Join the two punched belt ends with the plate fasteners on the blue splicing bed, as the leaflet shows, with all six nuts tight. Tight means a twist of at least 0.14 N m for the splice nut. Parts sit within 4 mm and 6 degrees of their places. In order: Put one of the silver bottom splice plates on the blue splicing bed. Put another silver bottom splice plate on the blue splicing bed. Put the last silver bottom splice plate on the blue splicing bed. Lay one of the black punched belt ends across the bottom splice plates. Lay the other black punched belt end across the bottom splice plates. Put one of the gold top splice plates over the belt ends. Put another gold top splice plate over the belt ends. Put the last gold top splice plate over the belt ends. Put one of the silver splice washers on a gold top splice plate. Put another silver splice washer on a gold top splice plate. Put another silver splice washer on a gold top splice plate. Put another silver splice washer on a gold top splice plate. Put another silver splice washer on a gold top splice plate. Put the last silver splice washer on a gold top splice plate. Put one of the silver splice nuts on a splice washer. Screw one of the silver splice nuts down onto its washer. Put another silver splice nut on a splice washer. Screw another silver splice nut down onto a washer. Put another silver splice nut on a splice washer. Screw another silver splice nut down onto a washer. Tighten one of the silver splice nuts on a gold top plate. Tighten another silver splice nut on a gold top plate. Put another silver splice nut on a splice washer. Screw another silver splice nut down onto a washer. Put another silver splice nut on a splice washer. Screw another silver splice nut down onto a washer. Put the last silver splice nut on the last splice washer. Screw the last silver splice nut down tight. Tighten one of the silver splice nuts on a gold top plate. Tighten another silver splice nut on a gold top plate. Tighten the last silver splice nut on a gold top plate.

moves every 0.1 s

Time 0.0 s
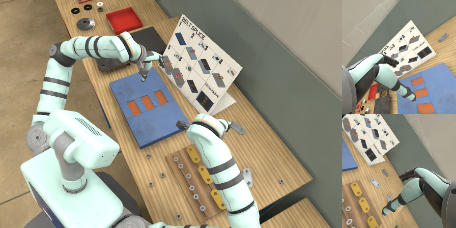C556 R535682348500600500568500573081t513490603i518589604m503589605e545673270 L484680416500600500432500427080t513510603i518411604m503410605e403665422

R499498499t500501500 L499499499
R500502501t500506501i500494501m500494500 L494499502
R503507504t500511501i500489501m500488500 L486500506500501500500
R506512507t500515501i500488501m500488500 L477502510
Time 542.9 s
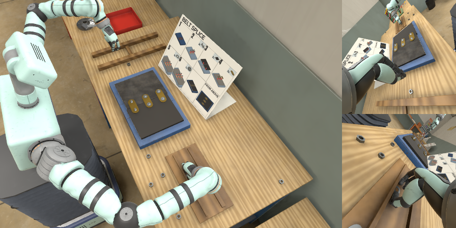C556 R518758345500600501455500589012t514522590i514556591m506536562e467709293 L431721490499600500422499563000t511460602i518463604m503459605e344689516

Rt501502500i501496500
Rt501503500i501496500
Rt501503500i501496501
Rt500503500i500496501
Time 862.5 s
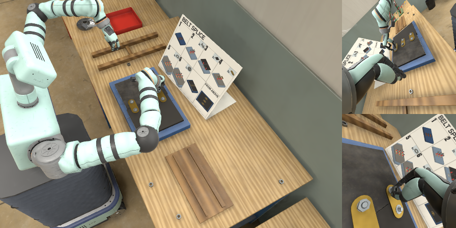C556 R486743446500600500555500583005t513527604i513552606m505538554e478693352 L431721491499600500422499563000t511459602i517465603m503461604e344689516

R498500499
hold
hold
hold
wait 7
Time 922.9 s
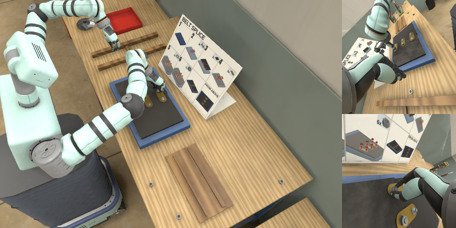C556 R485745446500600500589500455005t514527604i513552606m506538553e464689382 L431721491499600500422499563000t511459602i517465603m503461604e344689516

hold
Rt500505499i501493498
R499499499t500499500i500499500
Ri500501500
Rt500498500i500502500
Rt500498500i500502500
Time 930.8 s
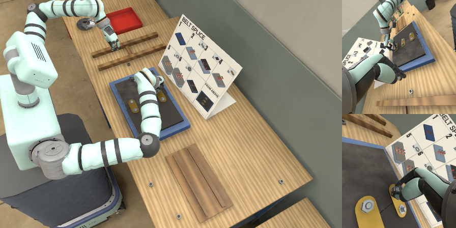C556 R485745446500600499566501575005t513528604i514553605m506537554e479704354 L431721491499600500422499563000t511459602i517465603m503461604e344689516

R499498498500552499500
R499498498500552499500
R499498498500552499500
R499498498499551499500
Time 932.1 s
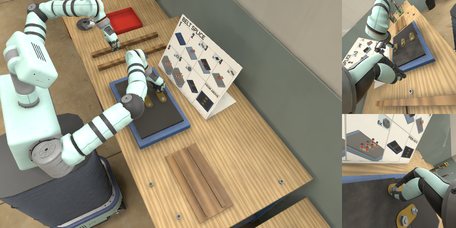C556 R485745447500600500590500456006t514527604i513553606m506538553e464689382 L431721491499600500422499563000t511459602i517465603m503461604e344689516

Rm500500501
Rt500498500i500502500
Rt500498500i500502500
Rt500497500i500503500
Rt500493500i500508500m500499503
Rt499493500i499509500m500499506
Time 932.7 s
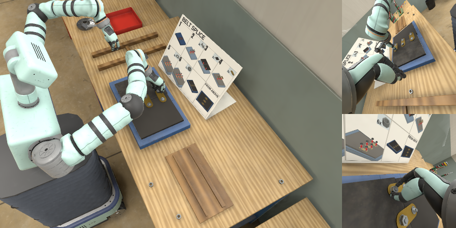C556 R485745446500600500589500455012t514523604i513557605m506537554e464689382 L431721491499600500422499563000t511459602i517465603m503461604e344689516

Rt499495500i499508499m500499506
Rm500500505
Ri500499500m500500503
hold
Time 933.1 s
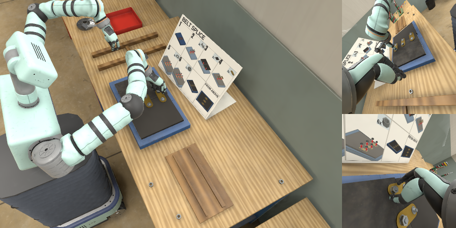C556 R485745446500600500589500455020t513518604i513564605m506536561e464689382 L431721491499600500422499563000t511459602i517465603m503461604e344689516

R500498499500492500500i500497501m500500501
R500498498500480500500i500498500
R499499498500468500500e519518474
R500499499500457500500
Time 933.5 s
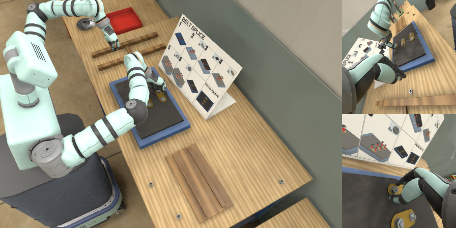C556 R485745446500600500598500482019t513518604i513561605m506536562e469693376 L431721491499600500422499563000t511459602i517465603m503461604e344689516

R500499499500450500500
R499499498500449500500
R499499498501449500500
R500498499501448501500
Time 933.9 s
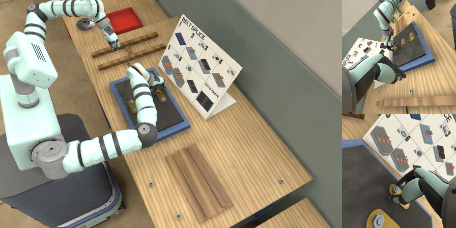C556 R485745446501600499583500556019t513518604i513561605m506536562e477704359 L431721491499600500422499563000t511459602i517465603m503461604e344689516

R500498499500448501500
R500499498500448500500
R500499499501449501500
R500499499501449501500
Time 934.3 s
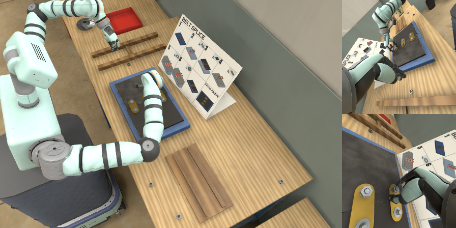C556 R485745446501600499519501598019t513518604i513561605m506536562e479711351 L431721491499600500422499563000t511459602i517465603m503461604e344689516

R500498499501449501500
R499499499500448501500
R499499499500448501500
R499498499500449500500
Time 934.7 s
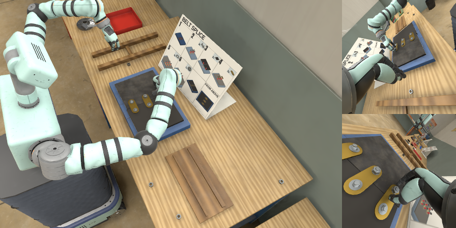C556 R486745446500600500443500582019t513518604i513561605m506536562e475713362 L431721491499600500422499563000t511459602i517465603m503461604e344689516

R499498499500455500500t499500500
R499498499500464500500
R498499498500477499500
hold
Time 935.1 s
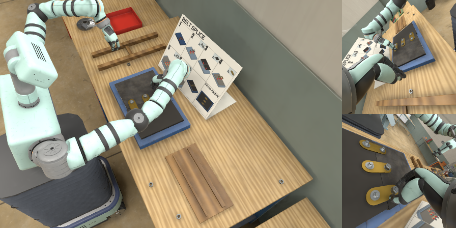C556 R486745447499600501409499541018t513518604i513561605m506536562e467707380 L431721491499600500422499563000t511459602i517465603m503461604e344689516

hold
R499499497499500499500
hold
hold
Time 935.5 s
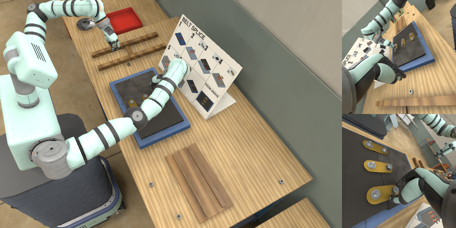C556 R486745446500600500408500540018t512518604i513561605m506536562e466706381 L431721491499600500422499563000t511459602i517465603m503461604e344689516

Rt500499500
hold
hold
hold
hold
hold
Rt501499500
hold
hold
hold
hold
Rt500499501
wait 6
Rt499500499
hold
Rt500505499i500498500
Rt500505500i500496500
Ri500496500
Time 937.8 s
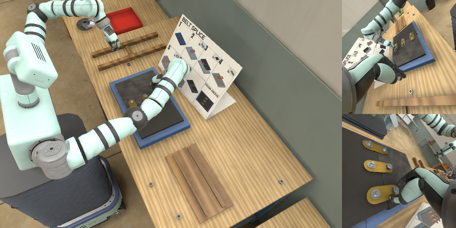C556 R486745446501600500408501540016t513520604i513560605m506536562e466706381 L431721491499600500422499563000t511459602i517465603m503461604e344689516

Rt500504500i500495500
Rt500504500i500495500
Rt500504500i500495500
Rt500504500i500495500
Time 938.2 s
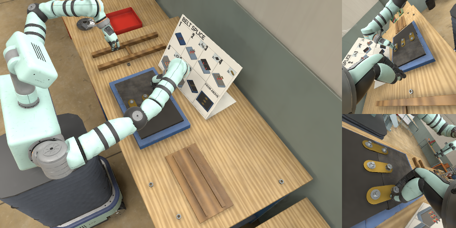C556 R486745446501600500408501540009t513524604i513555606m506536562e466706381 L431721491499600500422499563000t511459602i517465603m503461604e344689516

Rt500504500i500501500
R499499498500502500500t500501500i500498500
R500499498500510500500t500504498i501494498
R499499498500521500500t500506498i501491498m500500498
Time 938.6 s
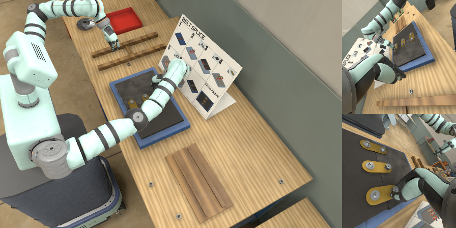C556 R486745446500600500411501546007t513526604i513554606m506536562e468708378 L431721491499600500422499563000t511459602i517465603m503461604e344689516

R499499497501532500500m500500497
R499499497501541500500t501507498i501492498
R499499497501544500500t502508498i501491498m500500497
R499499498501544500500t502510498i501490497e509509467
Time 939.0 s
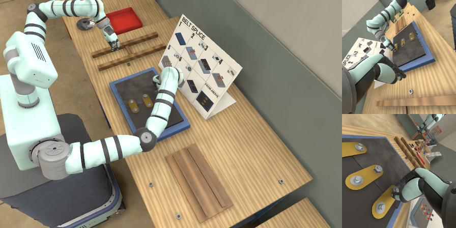C556 R486745446501600499443501582005t512527604i513552605m506536559e476714360 L431721491499600500422499563000t511459602i517465603m503461604e344689516

R499499498501545500500t503510497i502489496m500500497
R499499498501543500500t503511497i502488496
R499499498501536500500m500500497
R499499498501527500500
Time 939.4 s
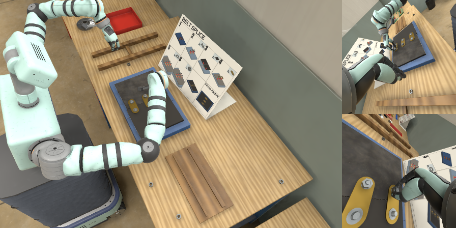C556 R486745446501600499510501599004t512527604i513552605m506537556e479712351 L431721491499600500422499563000t511459602i517465603m503461604e344689516

R499499498501515500500
Rm500501498
hold
hold
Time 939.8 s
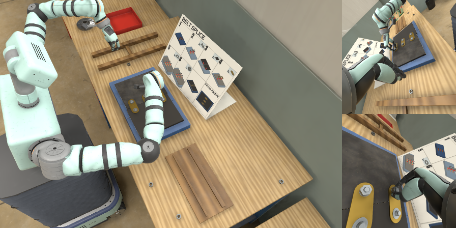C556 R485745446501600500523500597005t512528604i513552605m506538553e479711350 L431721491499600500422499563000t511459602i517465603m503461604e344689516

hold
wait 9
Rt504510497
hold
hold
